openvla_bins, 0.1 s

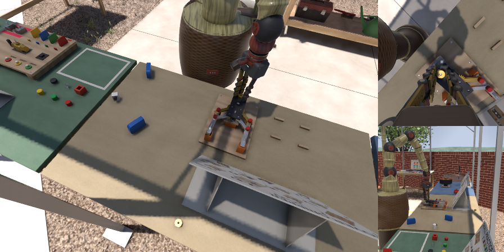R 219 -133 773, -4 55 83, 42 77 -49, 26. Base. Camera 1501, 4 -55 -83

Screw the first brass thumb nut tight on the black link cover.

128 128 128 129 125 124 27 128 128 128
